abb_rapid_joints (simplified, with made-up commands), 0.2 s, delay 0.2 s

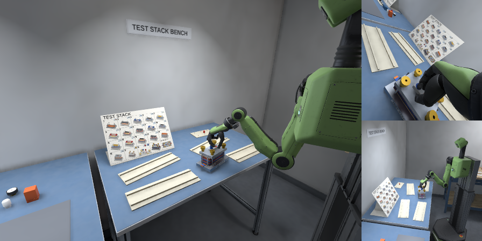R joints 6 -3 129 -98 -5, 454 -140 125, 1 0 -100, 100 8 1, 15, tips 15 26 124, 21 53 121, 6 60 121, -10 40 66. Torso joints 750. Base. Camera 212 681 559, 47 -82 -32, -87 -49 1
MoveAbsJ [5.9,-3.0,128.9,-97.9,-5.4], v10, fine, tool0;
g_MoveTo 15.1;
Set_thumb [15.3,26.2,124.5];
Set_index [21.5,53.1,120.6];
Set_middle [5.5,59.6,121.2];
Set_ring [-9.9,40.0,65.8];
Set_torso [750.2];
Set_base [0.0,0.0,0.0];

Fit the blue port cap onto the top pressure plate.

MoveAbsJ [7.3,-3.9,125.6,-96.4,-5.8], v80, fine, tool0;
g_MoveTo 55.2;
Set_thumb [14.7,26.8,124.8];
Set_index [28.8,99.2,124.9];
Set_middle [9.6,93.9,128.7];
Set_ring [-9.9,40.0,65.9];
